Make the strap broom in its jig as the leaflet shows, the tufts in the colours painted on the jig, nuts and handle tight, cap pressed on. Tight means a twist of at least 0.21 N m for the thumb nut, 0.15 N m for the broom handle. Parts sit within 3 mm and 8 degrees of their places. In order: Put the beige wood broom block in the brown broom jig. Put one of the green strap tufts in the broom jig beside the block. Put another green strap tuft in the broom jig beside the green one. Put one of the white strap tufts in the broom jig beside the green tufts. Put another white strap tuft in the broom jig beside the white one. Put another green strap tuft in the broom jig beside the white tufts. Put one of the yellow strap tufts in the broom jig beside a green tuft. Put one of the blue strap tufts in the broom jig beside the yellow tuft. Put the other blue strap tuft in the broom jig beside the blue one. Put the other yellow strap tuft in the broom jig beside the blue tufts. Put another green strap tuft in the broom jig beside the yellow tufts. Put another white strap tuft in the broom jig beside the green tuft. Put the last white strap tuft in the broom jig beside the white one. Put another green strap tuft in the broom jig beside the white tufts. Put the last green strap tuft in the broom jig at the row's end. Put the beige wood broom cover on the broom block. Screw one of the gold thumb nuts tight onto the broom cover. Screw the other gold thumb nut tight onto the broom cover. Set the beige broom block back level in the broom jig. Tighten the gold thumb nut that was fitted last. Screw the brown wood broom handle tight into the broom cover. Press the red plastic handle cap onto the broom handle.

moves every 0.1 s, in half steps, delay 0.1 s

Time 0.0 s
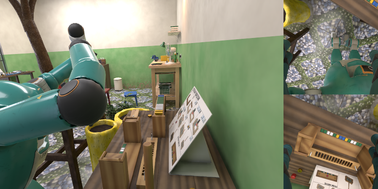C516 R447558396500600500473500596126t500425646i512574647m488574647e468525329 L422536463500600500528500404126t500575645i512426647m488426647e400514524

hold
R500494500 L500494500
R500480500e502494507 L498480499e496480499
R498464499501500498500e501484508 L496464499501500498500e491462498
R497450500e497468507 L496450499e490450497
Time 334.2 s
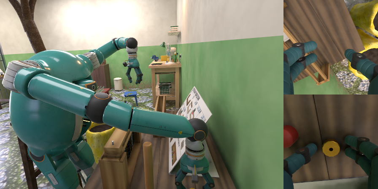C516 R536622365499600500403499523042t500470645i512529647m488530647e465544371 L484553515500600499426500567046t500532645i512469646m488469646e451493582

Rt500504500i500495500m500495500
Rt500504500i500495500m500495500
Rt500504500i500495500m500495500
Rt500504500i500495500m500495500
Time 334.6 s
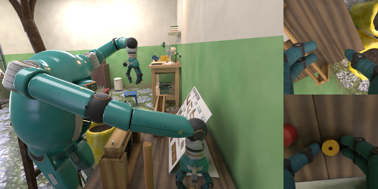C516 R536622365499600500403499523034t500474645i512524647m488526647e465544371 L484553515500600499426500567046t500532645i512469646m488469646e451493582

Rt500504500i500495500m500495500
Rt500504500i500495500m500495500
Rt500504500i500495500m500495500
Rt500499500i500495500m500495500
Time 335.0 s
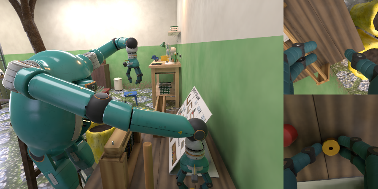C516 R536622365499600500403499523025t500478645i512519647m488521647e465544371 L484553515500600499426500567046t500532645i512469646m488469646e451493582

Rt500499500i500499500m500495500
Rm500495500
Rm500495500
Rt500504499i500496499m500498499
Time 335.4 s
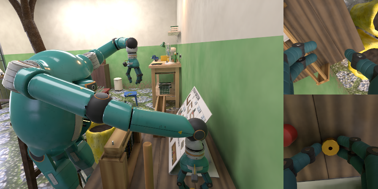C516 R536622365499600500403499523024t500477645i512519647m488517647e465544371 L484553515500600499426500567046t500532645i512469646m488469646e451493582

Rt500511496i500491497m500493497
Rt500518493i500486495m500487495
Rt500519493i500485495m500486495
Rm500486495
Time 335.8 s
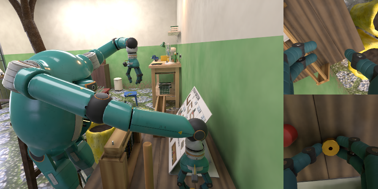C516 R536622365500600500403500523020t500479644i512517646m488516646e465544371 L484553515500600499426500567046t500532645i512469646m488469646e451493582

R500492500i500485495
R498482499
R498464499
R493452502
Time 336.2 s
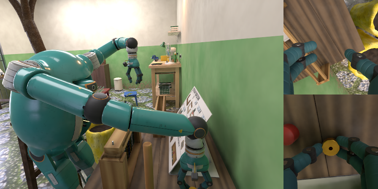C516 R536618365500600500403500523020t500479645i512517646m488516646e463542366 L484553515500600499426500567046t500532645i512469646m488469646e451493582

R489440504
R483436505
R474428510500498500500e477460443
R464424512
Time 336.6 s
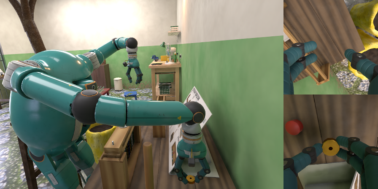C516 R532605366500600499402500522020t500479645i512517646m488516646e459536355 L484553515500600499426500567046t500532645i512469646m488469646e451493582

R459420513502496501500
R457418515
R459418513502496501500
R457422512
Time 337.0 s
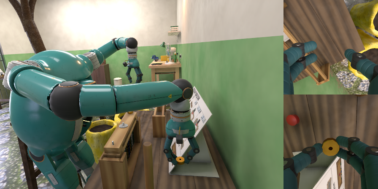C516 R523587369500600500402501520019t500479645i512517646m488516646e453527345 L484553515500600499426501567046t500532645i512469646m488469646e451493582

R456424511502496501500
R454424512502496501500e476458473
R452430512502494501500
R447440514499490502500
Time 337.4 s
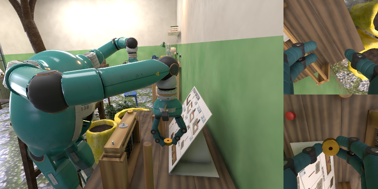C516 R513571372501600500401501516019t500479645i512517646m488516646e446519338 L484553515500600499426501567046t500532645i512469646m488469646e451493582

R446456513499480502500
R446468510502470501500
R443480508502466501500
R440484508502464501500
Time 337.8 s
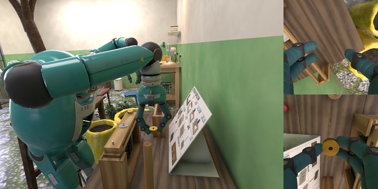C516 R501564374501600500400501497019t500479645i512517646m488516646e440515333 L484553515500600499426500567046t500532645i512469646m488469646e451493582

R438488510502464501500
R438490510499464502500
R440492511499464502500
R442492512502464501500e467484481
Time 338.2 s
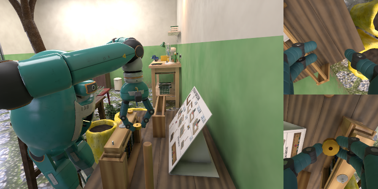C516 R488561376500600499404500470019t500479645i512517646m488516646e432514328 L484553515500600499426500567046t500532645i512469646m488469646e451493582

R441494509502466501500
R441496506500466500500
R448500507500472500500
R455510508500480503500
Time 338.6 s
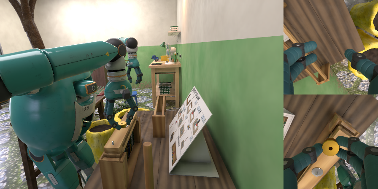C516 R476561378501600500414501448019t500479645i512517646m488516646e425511324 L484553515500600499426501567046t500532645i512469646m488469646e451493582

R464516507500488503500
R472518506502492501500
R478518502502494501500
R483514502500496500500
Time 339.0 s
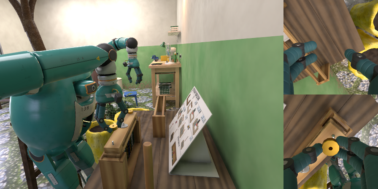C516 R470564380500600500418500443019t500479645i512517646m488516646e422511323 L484553515500600499426500567046t500532645i512469646m488469646e451493582

R490506502
hold
R500500500
hold
R500502500
R501506498
